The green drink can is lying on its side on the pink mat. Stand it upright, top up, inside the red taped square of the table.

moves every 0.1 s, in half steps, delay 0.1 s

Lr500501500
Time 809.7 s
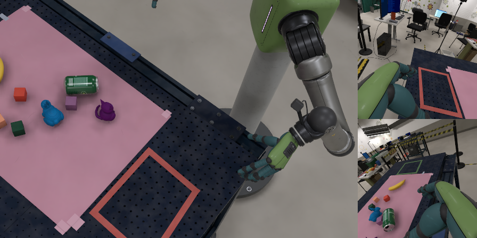C559 R497785536455552428416503554096t515488623i521606624m504606625r487607622l472604602e547806628 L577781391427565523529499596096t515512623i521394624m504394625r487393622l472396602e666820423

L486508501502502501500t500499500i500501500r500504500l500503502
L462522499508508502500t500487503i500506502m500504500
L436536504511512501500t500498501i500502501m500503500l500501501
L415546512513512501500t500501500i500501500m500503500l500501500
L403548522513510501500t500504499
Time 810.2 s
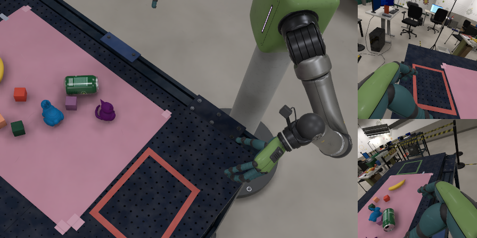C559 R497785536455552428416503555096t515488623i521606624m504606625r487607622l472604602e547806628 L567787392429563531535494593094t515506625i521398625m504397625r487397622l472399604e663821422

L399544529512510500500
L401540534509506496500i500497499
L403536542507500492500l499496498e458472452
L405532548500494491500e452462446
L404530554496490491500
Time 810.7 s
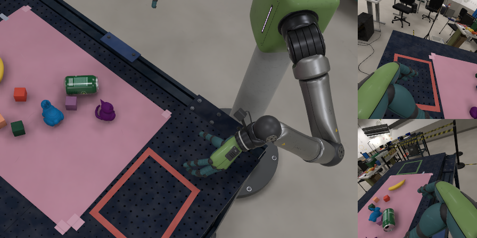C559 R497785536455552428416503555096t515488623i521606624m504606625r487607622l472604602e547806628 L541798401433562540539484590094t515509624i521401626m504398625r487397622l472401605e653817412

L407528556493488492500l500498499
L416524556492488493500
L422520555492488493500
L427520553494488494500
L432520552494490494500e395516508
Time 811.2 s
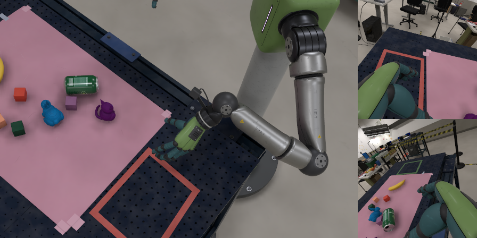C559 R497785536454552428416503555096t515488623i521606624m504606625r487607622l472604602e547806628 L517805415434569529528487595095t515509624i521401626m504398625r487397622l472398604e633805398

L428520560492490493500e378548535
L417520571492490493500
L413518578492488493500
L420518579490488494500
L420516582490488494500
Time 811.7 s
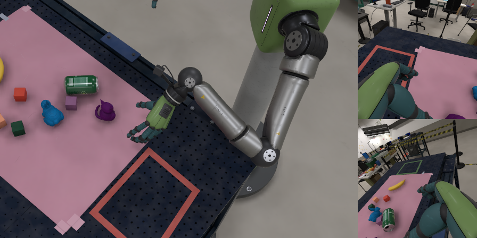C559 R497785536454552428416502555096t515488623i521606624m504606625r487607622l472604602e547806628 L497810432435574517517492598095t515509624i521401626m504398625r487397622l472398604e599814408

L422516583491488495500e392508579
L426514585491488495500e402498581
L426514587491488495500e408494588
L430512589491488495500e414488594
L434512589491488495500e422482596
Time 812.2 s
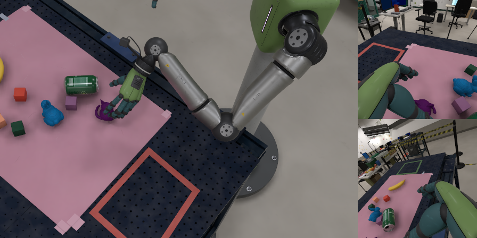C559 R497785536455552428416503555096t515488623i521606624m504606625r487607622l472604602e547806628 L476815454438579503505500600095t515509624i521401626m504398625r487397622l472398604e570816430

L440512595491488495500e428476602
L445512600491488495500e435472608
L458508591491488495500e448470602
L474504575491488495500e461472586
L486502550493490496500
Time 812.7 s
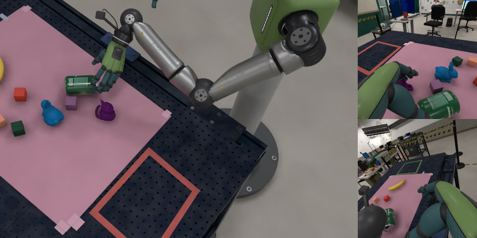C559 R497785536455552428416503555096t515488623i521606624m504606625r487607622l472604602e547806628 L462818479443581489493509599095t515509624i521401626m504398625r487397622l472398604e552809458

L497502519
hold
hold
L494520494
L488542489
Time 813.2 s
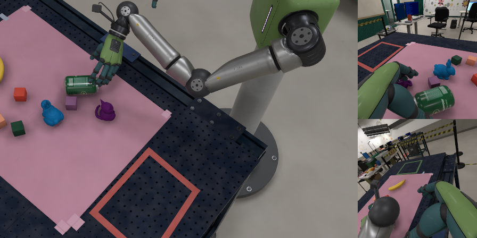C559 R497785536455552428416503554096t515488623i521606624m504606625r487607622l472604602e547806628 L461818483444582485490511599095t515509624i521401626m504398625r487397622l472398604e549806465

L483550489
L482548492
L482548495
L482548495
L482544495
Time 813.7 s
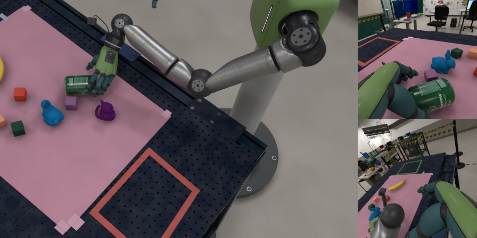C559 R497785536455552428416503555096t515488623i521606624m504606625r487607622l472604602e547806628 L456832480445582485490511599095t515509624i521401626m504398625r487397622l472398604e551809467

L484540496
L488528498
L492518498
L497508498
hold
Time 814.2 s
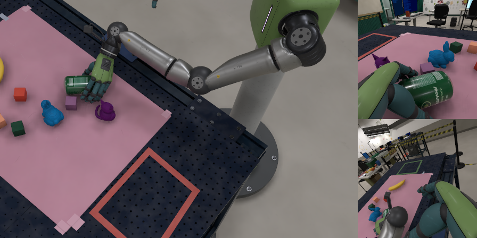C559 R497785536455552428416503555096t515488623i521606624m504606625r487607622l472604602e547806628 L453840479444582485490511599095t515509624i521401626m504398625r487397622l472398604e551810470

hold
Lt500496500i500498499m500503500r500503500l500502501
L500500500t500490500i500503499m500508500r500508500l500506503
Lt500487500i500507499m500512500r500512500l500509504
Lt500488500i500507499m500512500r500512500l500508504
Lt500488500i500509499m500512500r500512500l500509503
Lt500493500i500511500m500505500r500505500l500509501
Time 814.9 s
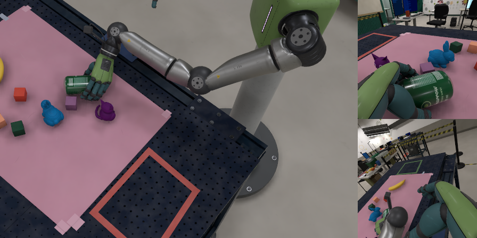C559 R497785536455552428416503554096t515488623i521606624m504606625r487607622l472604602e547806628 L452840479444582485490511599072t515496624i521408626m504410625r488409622l472407608e551810470

Lt500496500i500504500m500505500r500505500l500504500
Lt500499500m500501500r500505500l500502499
Lt501483499i500507500m500504500r500504500l500502500
Lt502468494i500516499m500507499l500502500
L500498500t503462490i500521498m500511498
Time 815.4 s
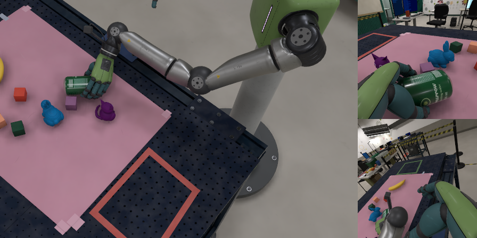C559 R497785536455552428416503554096t515488623i521606624m504606625r487607622l472604602e547806628 L452840479444582485490511599057t515488624i521414625m504417625r488419622l472416609e551810470

L500486500t502475494i499518498m500507498
L500470496t502484496i499515498m500507499r500505500l500505500e493488487
L503452486497504496500t502492499i499510500m500502501r500508500l500507500e491482475
L505436475494508490500t501496500i500507500m500500501l500506500
L508430461488514484500t501499500i500505500m500497501
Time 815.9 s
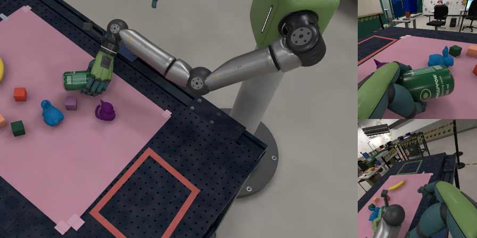C559 R497785536455552428416503554096t515488623i521606624m504606625r487607622l472604602e547806628 L453834478445582485491512599037t515476623i521420625m504428624r488424622l472422609e550808467

L510436453486518481500t501499500i500504500m500497501
L508460465490514485500t501500500i500503500
Lt501500500m500498500
Li500502500
Lt500500501
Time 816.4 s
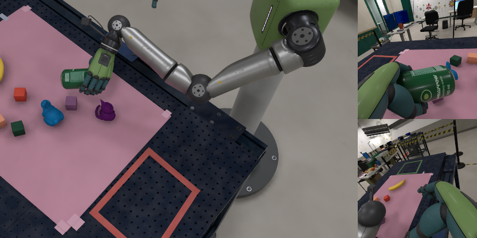C559 R497785536455552428416503554096t515488623i521606624m504606625r487607622l472604602e547806628 L455821470454587484504520598043t515481624i521421625m504425625r488427622l472425609e549804458

L500500496498500499500i500501500m500499500
L504498472495506493500t500499500
L510496446493512484500
L517494425491516479500e516492431
L522490416487520474500t500499500e520486422
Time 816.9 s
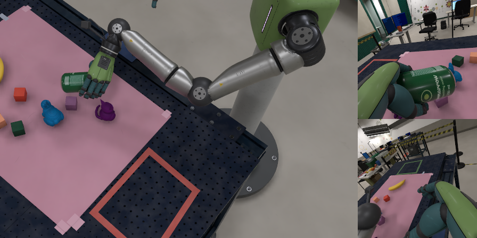C559 R497785536455552428416503554096t515488623i521606624m504606625r487607622l472604602e547806628 L456821464458589483509523597046t515483624i521420625m504423625r488427622l472425609e550804454

L526486412485522473500i500501500e525486422
L530486414485520473500e527486426
L532486417485518473500t500499500
L533484415483520472500
L535486416485520473500
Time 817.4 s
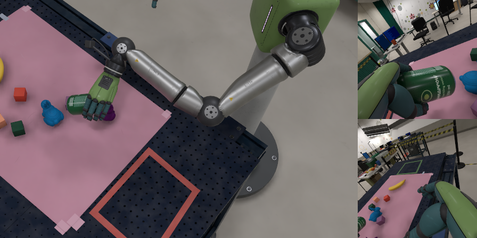C559 R497785536455552428416503554096t515488623i521606624m504606625r487607622l472604602e547806628 L464818441477594477534530589046t515483624i521420625m504423625r488427622l472425609e557800433

L537488417486518472500
L539488417484518471500e537474438
L541488418483518472500e540472440
L543490419483518472500e543476444
L543492423483518472500e543478451
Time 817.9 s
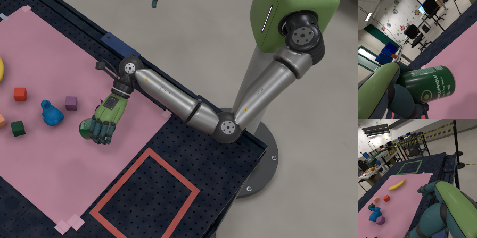C559 R497785536455552428416503554096t515488623i521606624m504606625r487607622l472604602e547806628 L476814418497593465557531576046t515483624i521420625m504423625r488427622l472425609e567794417

L545494422483516472500e548478451
L547498423483516472500
L549502424483516472500
L551506425484516471500
L554512427484516471500
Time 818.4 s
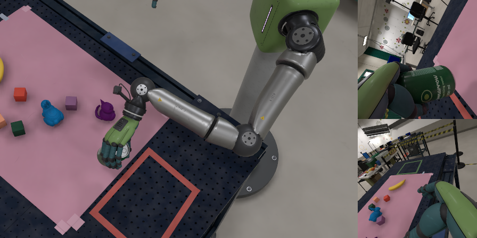C559 R497785536455552428416503554096t515488623i521606624m504606625r487607622l472604602e547806628 L489813396513585449576524561046t515483624i521420625m504423625r488427622l472425609e580789404

L555518430484516471500
L557528435483516472500
L555538442485516473500
L550544455486512476500
L544548467490510481500
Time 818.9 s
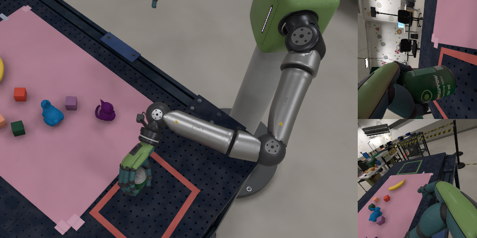C559 R497785536455552428416503554096t515488623i521606624m504606625r487607622l472604602e547806628 L504819378526571434589510545046t515483624i521420625m504423625r488427622l472425609e595785395

L534546480493506487500
L525536489495504493500e517496494
L515528497
L510518499
L505514498
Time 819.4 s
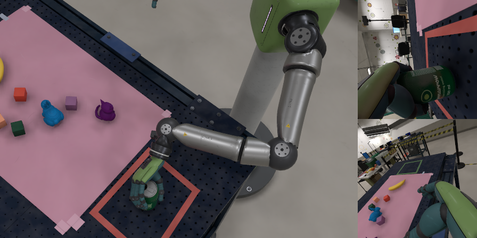C559 R497785536455552428416503554096t515488623i521606624m504606625r487607622l472604602e547806628 L513829372529563428592503540046t515483624i521420625m504423625r488427622l472425609e602784393

L503510499
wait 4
Lt501500500i500501500
Lt500501500i500499500m500499500r500499500l500499500
Lt500502500i500498500m500498500r500498500l500498500
Lt500503500i500497500m500497500r500497500l500497500
Lt500503500i500497500m500496500r500496500l500496500
Lt500509500i500492500m500491500r500487500l500488500
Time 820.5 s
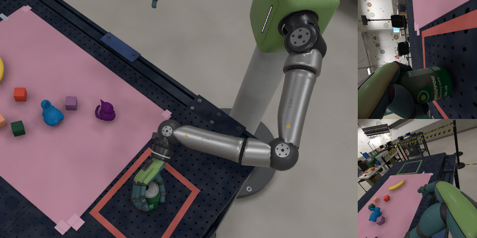C559 R497785536455552428416503554096t515488623i521606624m504606625r487607622l472604602e547806628 L514831372529563428592503540050t515485624i521418625m504421625r488425622l472423609e602785393

Lt500514500i500487500m500487500r500483500l501487499
Lt500517500i500484500m500484500r500480500l501487496
Lt500516499i500488500m500484500r500484500l500489495
Li500495500r500490500
Li500498500r500495500
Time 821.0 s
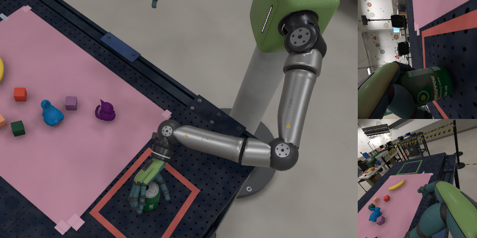C559 R497785536455552428416503554096t515488623i521606624m504606625r487607622l472604602e547806628 L514831372529563428592503540089t515505624i521399625m504402625r487401622l473407608e602785393

Ll499493497
hold
hold
hold
hold
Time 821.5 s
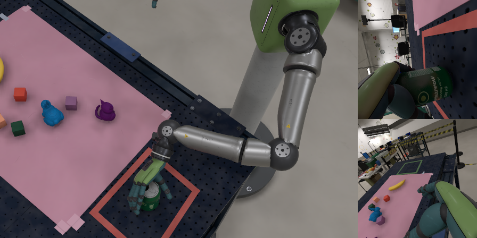C559 R497785536455552428416503554096t515488623i521606624m504606625r487607622l472604602e547806628 L514831372529563428592503540096t515509624i521397625m504397625r487396622l472399604e602785393

hold
L498494508
L492486523
L480468544
L471448564
L468434574
L472430571
